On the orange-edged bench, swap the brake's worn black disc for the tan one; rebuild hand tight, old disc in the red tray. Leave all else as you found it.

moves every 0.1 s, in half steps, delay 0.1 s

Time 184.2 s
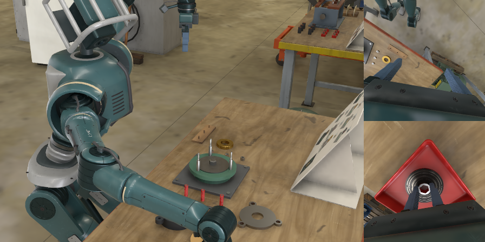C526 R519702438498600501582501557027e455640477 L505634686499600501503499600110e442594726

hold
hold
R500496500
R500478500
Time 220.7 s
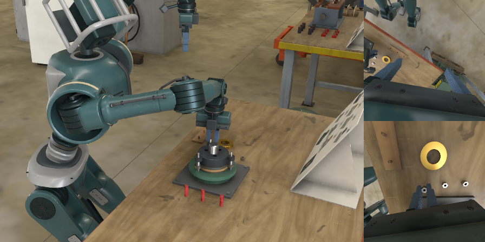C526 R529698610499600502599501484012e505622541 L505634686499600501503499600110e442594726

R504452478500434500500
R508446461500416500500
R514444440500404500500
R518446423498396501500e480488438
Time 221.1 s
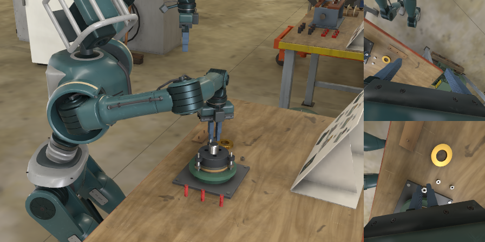C526 R530688604499600502594501534012e503620535 L505634686499600501503499600110e442594726

R522452414498394501500e476492433
R525460411500392500500e476502433
R525466411500392500500
R524470415498394501500
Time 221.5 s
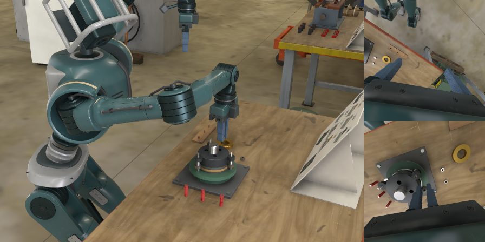C526 R535677582498600500531501595012e497620517 L505634686499600501503499600110e442594726

R522482428497398500500
R516494443499404498500
R511502461500418500500
R507506475500430500500e492508485
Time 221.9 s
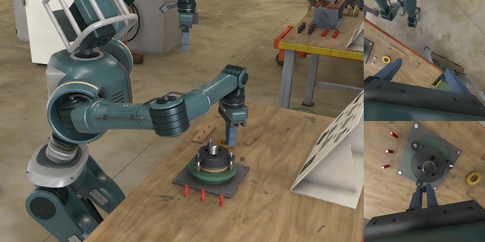C526 R538675570499600498468501595012e494623510 L505634686499600501503499600110e442594726

R504510486500446500500e496504493
R502510496500462500500
R502512499499478498500
R502512499499490498500
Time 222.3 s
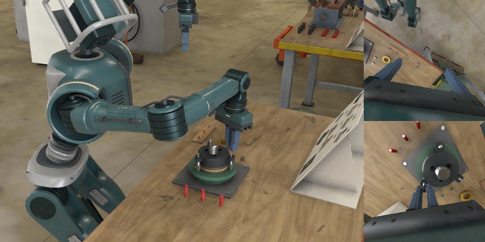C526 R539677567500600498435501576012e493625508 L505634686499600501503499600110e442594726

hold
hold
hold
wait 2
R498502501501494502500
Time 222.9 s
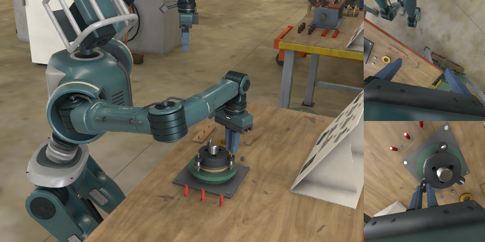C526 R539678567500600498434502575012e493625508 L505634686499600501503499600110e442594726

R498504501501490502500
R500506500500492500500
hold
R500504500
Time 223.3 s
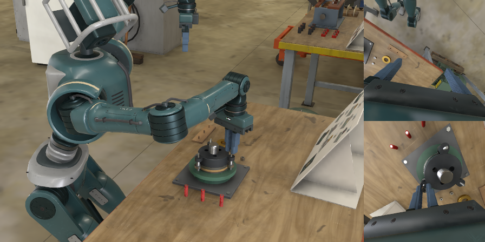C526 R539679567499600498430501571012e493626508 L505634686499600501503499600110e442594726

R501504502
R501506502
R500504500
R499502498
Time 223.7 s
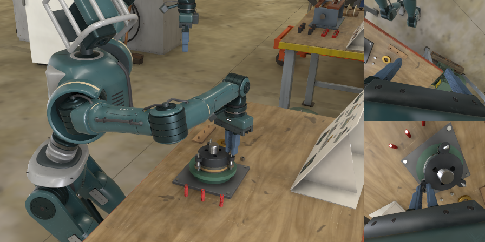C526 R539680567499600498430501572012e493626508 L505634686499600501503499600110e442594726

hold
hold
hold
R500508500
R501514502500508500500
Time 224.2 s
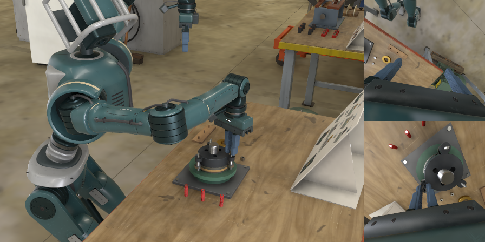C526 R539680567500600498430501572012e493626508 L505634686499600501503499600110e442594726

R501510502500548500500
R500502503500588500500
R500502503500606500500e500486506
R500502503500610500500
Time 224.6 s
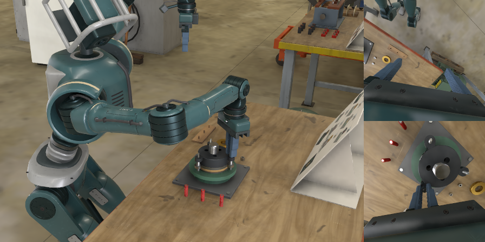C526 R539682567499600498469501595012e493627508 L505634686499600501503499600110e442594726

R500502503500612500500
R500502503500612500500
R500502503500612500500
R500504503500610500500e500484506
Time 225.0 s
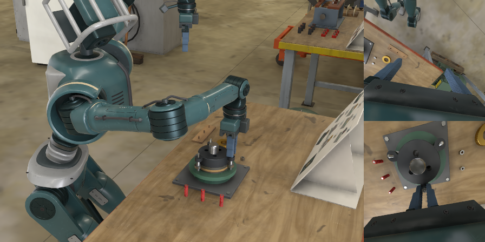C526 R540682568498600500560501580012e493624508 L505634686499600501503499600110e442594726

R500504503500610500500
R501504502500612500500
R501504502500612500500
R503504503500610500500
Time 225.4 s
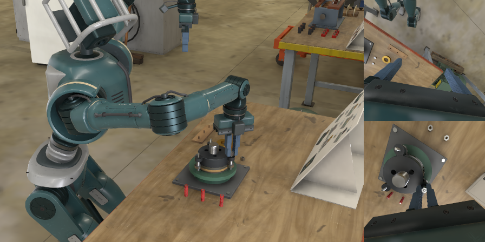C526 R540682567498600501598501519012e493621509 L505634686499600501503499600110e442594726

R501502502500610500500e497482505
R501502502502612499500
R501502502500612500500
R501502502500612500500
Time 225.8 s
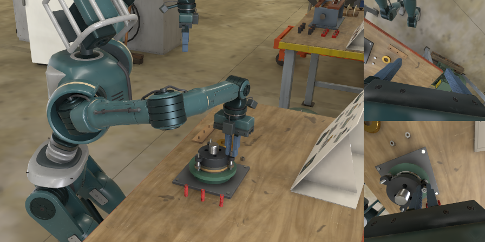C526 R540682567500600502579501439012e492618510 L505634686499600501503499600110e442594726

R501502502500610500500
R500502500500610500500e497482505
R500502500500612500500
R500504500500612500500
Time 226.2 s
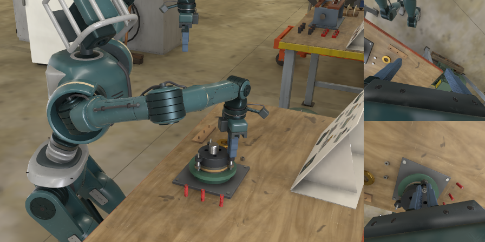C526 R540682567502600501497501400012e491614511 L505634686499600501503499600110e442594726

R500504500500612500500
R500504500500612500500e495480510
R500504500500610500500
R500504500500610500500
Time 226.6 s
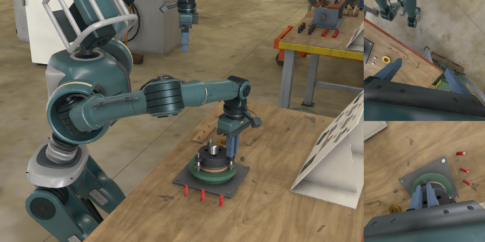C526 R540682567502600500430501429012e491611512 L505634686499600501503499600110e442594726

R498504501500612500500
R498504501500612500500
R498506501500612500500e495474515
R498506501500602500500
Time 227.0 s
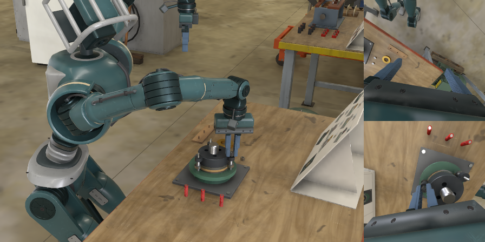C526 R539682567501600498400502506012e490607514 L505634686499600501503499600110e442594726

R498506501500564500500
hold
hold
hold
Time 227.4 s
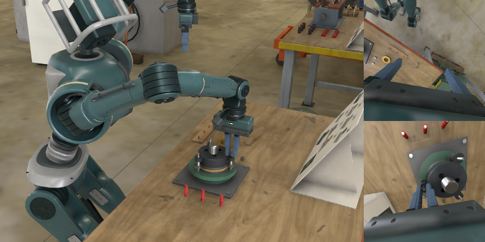C526 R539682567501600498410502543012e489604516 L505634686499600501503499600110e442594726

R500506503500492503514
R500506503500482503512
R501504502500462500500
R502500499502442499500
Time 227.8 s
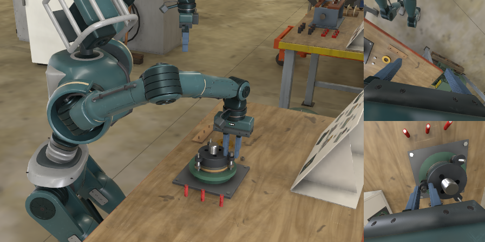C526 R539683567500600498406501534025e489605516 L505634686499600501503499600110e442594726

R500498500500416500500
R500498500500394500500
R500498500500384500500
R500500500500382500500
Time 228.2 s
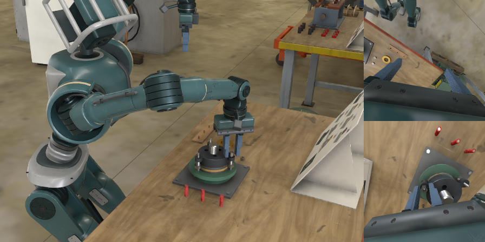C526 R539682567502600499410501457024e490610513 L505634686499600501503499600110e442594726

R500500500500382500500e503516492
R500500500500382500500
R500500500500382500500
R501502502500382500500
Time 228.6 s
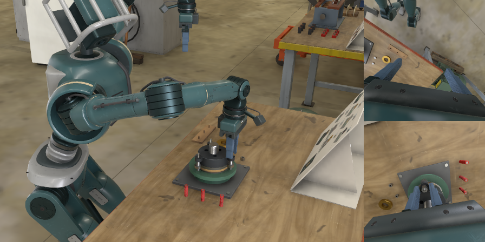C526 R540682567502600500478501402024e491614511 L505634686499600501503499600110e442594726

R501500502500384500500e503516495
R501500502500382500500
R500500500500382500500
R499500498500382500500e500512494
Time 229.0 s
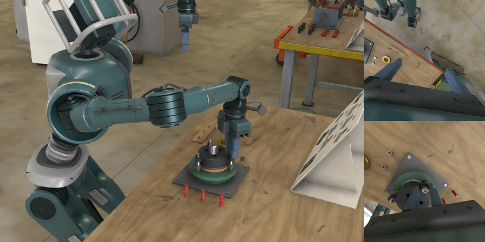C526 R540683567501600502553501415024e492617511 L505634686499600501503499600110e442594726

R499500498501382502500
R500498500501384502500
R500500500500382500500e502510496
R500500500500382500500
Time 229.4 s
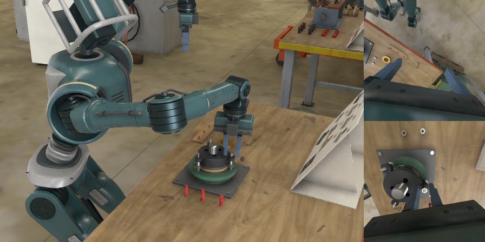C526 R540682567499600502599501489024e493620509 L505634686499600501503499600110e442594726

R500498500500382500500
R502498499500384500500
R500500500500382500500e502510499
R500500500500382500500
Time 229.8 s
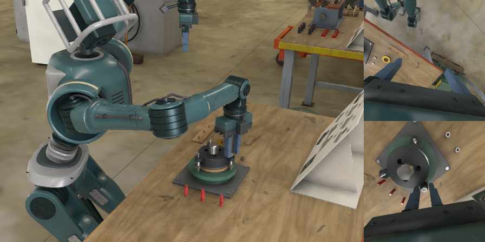C526 R540682567498600500571501570024e493623509 L505634686499600501503499600110e442594726

R498500501500382500500
R500500500500390500500
R500500500500432500500
hold
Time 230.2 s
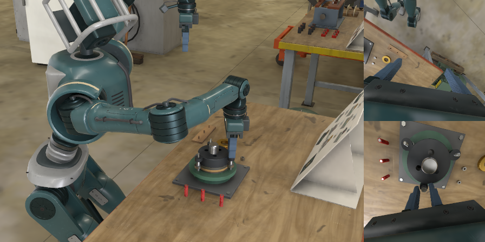C526 R540682568498600499494501600024e493626508 L505634686499600501503499600110e442594726

R500500500500496500500
hold
hold
R500500500500508500476e500492503
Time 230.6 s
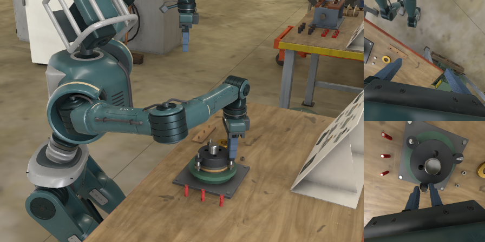C526 R540682568498600499492501600024e493626508 L505634686499600501503499600110e442594726

R500498500500518500500
R500498500500536500500
R500500503500558500500
R500500503500586500500
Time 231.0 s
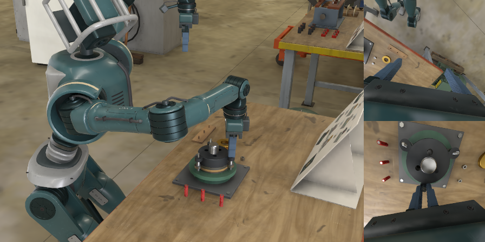C526 R540682567498600499519502598013e493625508 L505634686499600501503499600110e442594726

R500500503500608500500e500484506
R500500503500616500500
R500500503500616500500
R500500503500616500500
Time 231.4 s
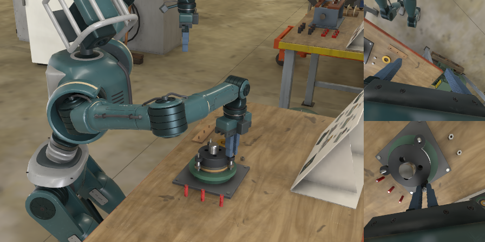C526 R540682567498600500580502560012e493623509 L505634686499600501503499600110e442594726

R500500503502618499500
R500498503502618499500e497480505
R500498503500618500500
R500498503500618500500
